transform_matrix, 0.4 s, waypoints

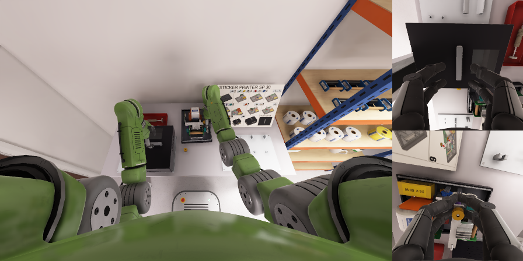R 581 -71 107, 0 0 -100, -97 -23 0, 0, tips 18 -4 145, 18 5 145, -18 17 145, -18 -16 146. L 409 254 187, 0 0 -100, 100 0 0, 46, tips 18 31 147, 18 -31 147, -18 -31 146, -18 31 147. Base. Head 0 60. Camera 101 2 827, 50 0 -87, 0 -100 0
right matrix: 0.230 -0.973 0.004 0.581 -0.973 -0.230 0.002 -0.071 -0.001 -0.004 -1.000 0.107; gripper: 0.000; thumb: 0.018 -0.004 0.145; index: 0.018 0.005 0.145; middle: -0.018 0.017 0.145; ring: -0.018 -0.016 0.146
left matrix: -0.004 1.000 0.002 0.409 1.000 0.004 -0.001 0.254 -0.001 0.002 -1.000 0.187; gripper: 0.046; thumb: 0.018 0.031 0.147; index: 0.018 -0.031 0.147; middle: -0.018 -0.031 0.146; ring: -0.018 0.031 0.147
base: 0.000 0.000 0.000
head: 0.002 1.048

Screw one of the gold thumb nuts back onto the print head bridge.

right matrix: 0.086 -0.996 0.003 0.579 -0.996 -0.086 -0.001 -0.073 0.001 -0.003 -1.000 0.108; thumb: 0.018 0.023 0.126; index: 0.018 -0.034 0.114; middle: -0.018 -0.024 0.118; ring: -0.018 0.026 0.117
left matrix: -0.004 1.000 0.002 0.409 1.000 0.004 0.001 0.253 0.001 0.002 -1.000 0.187; thumb: 0.018 0.030 0.147; index: 0.018 -0.031 0.146; middle: -0.018 -0.032 0.146; ring: -0.018 0.032 0.147
